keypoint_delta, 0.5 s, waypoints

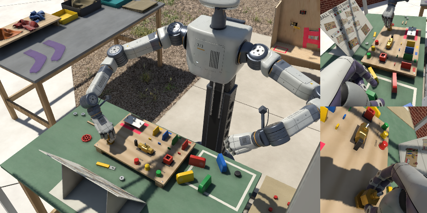R -293 1095 1034, -1 100 1, 69 1 -73, 20, tips 13 29 124, 24 65 126, 6 63 124, -9 40 61, -20 39 55. L 276 913 811, -5 87 49, 99 0 10, 14, tips 15 -26 125, 15 -67 126, 7 -43 74, -10 -40 66, -21 -39 59. Base. Camera 2013, -2 65 76, 100 3 0

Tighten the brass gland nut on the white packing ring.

R500500502529501493474500501t504514496i498491497m500496498r499501496l500501498 L500500500496500499505500500t500500500i500500500m499500500r500500500l500500500 B500500500
